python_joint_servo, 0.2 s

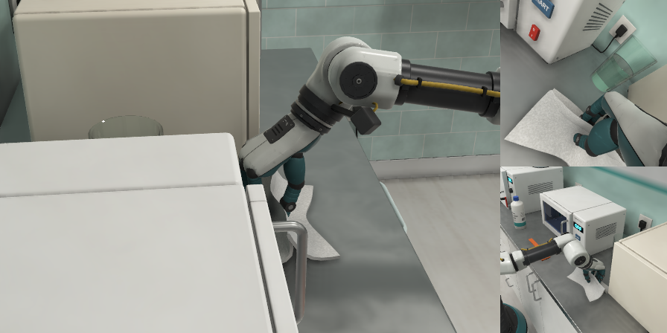R joints 15 56 80 67 -62 -21, 479 -553 19, 1 0 -100, 98 18 1, 7, tips 15 32 125, 21 53 126, 4 54 125, -13 48 122, -27 49 109. Torso joints 369. Camera 598 287 565, -9 -87 -49, -99 11 0
arm.servo_j([0.259, 0.972, 1.393, 1.164, -1.086, -0.372])
arm.gripper.move(0.007)
arm.move_thumb(0.015, 0.032, 0.125)
arm.move_index(0.021, 0.053, 0.126)
arm.move_middle(0.004, 0.054, 0.125)
arm.move_ring(-0.013, 0.048, 0.122)
arm.move_little(-0.027, 0.049, 0.109)
torso.move(0.369)

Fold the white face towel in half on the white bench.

arm.servo_j([0.204, 1.047, 1.456, 1.216, -1.094, -0.317])
arm.gripper.move(0.000)
arm.move_thumb(0.015, 0.036, 0.125)
arm.move_middle(0.004, 0.056, 0.125)
arm.move_ring(-0.012, 0.052, 0.122)
arm.move_little(-0.027, 0.054, 0.109)
